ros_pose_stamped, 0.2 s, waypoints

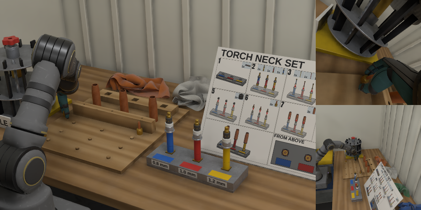R 523 267 26, 0 0 -100, 64 77 0, 28, tips 12 19 105, 18 60 105, 4 60 106. Base. Camera -610 -789 792, 76 47 -45, 51 -86 -5
pose: {position: {x: 0.5235, y: 0.2667, z: 0.0261}, orientation: {x: 0.343, y: 0.939, z: -0.001, w: 0.001}}
gripper: {position: 0.0284}
thumb: {thumb_x: 0.0122, thumb_y: 0.0189, thumb_z: 0.1049}
index: {index_x: 0.0176, index_y: 0.0597, index_z: 0.1053}
middle: {middle_x: 0.0036, middle_y: 0.0602, middle_z: 0.1057}
base: {forward: 0.0000, left: 0.0000, turn_left: 0.000}

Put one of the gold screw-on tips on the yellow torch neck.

pose: {position: {x: 0.5235, y: 0.2667, z: 0.0258}, orientation: {x: 0.343, y: 0.939, z: -0.001, w: 0.002}}
gripper: {position: 0.0264}
thumb: {thumb_x: 0.0122, thumb_y: 0.0228, thumb_z: 0.1049}
index: {index_x: 0.0176, index_y: 0.0572, index_z: 0.1053}
middle: {middle_x: 0.0036, middle_y: 0.0572, middle_z: 0.1057}
base: {forward: 0.0002, left: 0.0002, turn_left: 0.000}
